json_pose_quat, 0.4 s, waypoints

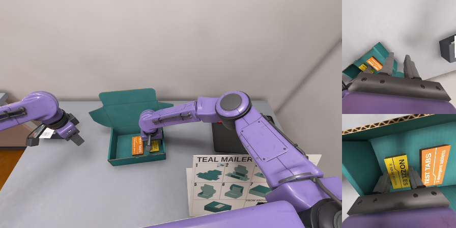R 486 24 18, 0 0 -100, 2 100 0, 48. L 463 317 197, 0 0 -100, 73 69 0, 30. Base. Head -9 53. Camera 123 -12 740, 59 -9 -80, -16 -99 0
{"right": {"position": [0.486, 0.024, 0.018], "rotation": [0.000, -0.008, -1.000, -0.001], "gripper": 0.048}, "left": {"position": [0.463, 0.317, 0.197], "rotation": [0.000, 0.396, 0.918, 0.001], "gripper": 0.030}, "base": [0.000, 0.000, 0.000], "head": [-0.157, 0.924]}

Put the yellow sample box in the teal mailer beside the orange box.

{"right": {"rotation": [0.000, -0.008, -1.000, 0.000], "gripper": 0.058}}
